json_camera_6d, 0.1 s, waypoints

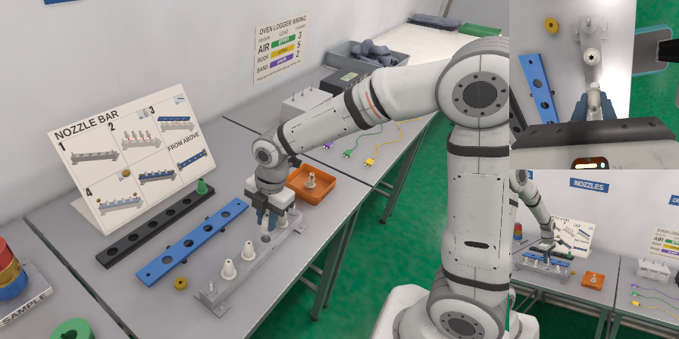R 29 131 827, -4 79 61, 78 41 -48, 22. Base. Camera 716, 4 -79 -61
{"arm": {"position": [0.029, 0.131, 0.827], "rotation": [0.630, -0.456, 0.629, 0.776, 0.411, -0.479], "gripper": 0.022}, "base": [0.000, 0.000, 0.000]}

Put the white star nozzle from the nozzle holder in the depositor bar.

{"arm": {"position": [0.029, 0.143, 0.836], "rotation": [0.629, -0.456, 0.630, 0.776, 0.410, -0.479], "gripper": 0.013}, "base": [0.000, 0.000, 0.000]}
